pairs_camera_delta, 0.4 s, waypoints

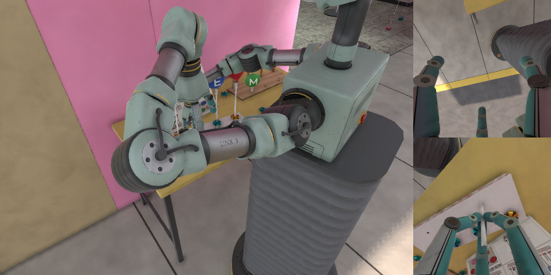R -64 -34 1330, 4 75 66, -82 -36 45, 3, tips 0 -10 147, 9 6 147, -7 4 146. L -37 -36 711, 4 75 66, 65 -52 55, 142, tips 0 82 147, 71 -41 147, -71 -41 147. Base. Camera 988, -4 -75 -66

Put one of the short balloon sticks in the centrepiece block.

R: position x=+1 y=+7 z=+6 grip=-3 thumb thumb_x=+0 thumb_y=+3 thumb_z=-1 index index_x=-3 index_y=-2 index_z=-1 middle middle_x=+1 middle_y=+0 middle_z=+0 | L: position x=+0 y=+0 z=+0 rotation rx=-0.2 ry=+0.1 rz=-0.1 | base forward=+0 left=+0 turn_left=+0.0
